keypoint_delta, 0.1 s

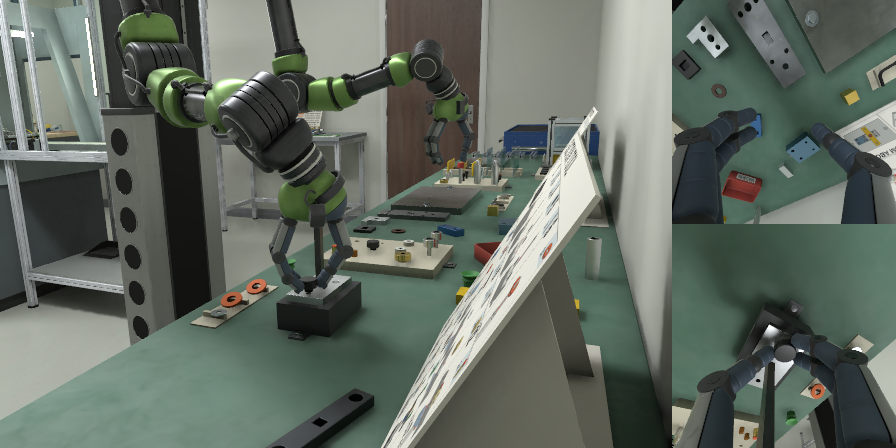R -43 240 713, -8 99 10, -98 -6 -21, 18, tips 0 -18 145, 12 16 146, -12 17 146. L 272 148 1321, 0 100 0, 90 0 44, 60, tips 0 39 146, 12 -38 146, -12 -38 146. Base. Camera 313, -1 23 97, 100 3 0

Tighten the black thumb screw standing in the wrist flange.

R490500497499499490536501522t500523488i500483493m500484493 L500500501495500497503500501t500499500i500500500m500500500 B500500500
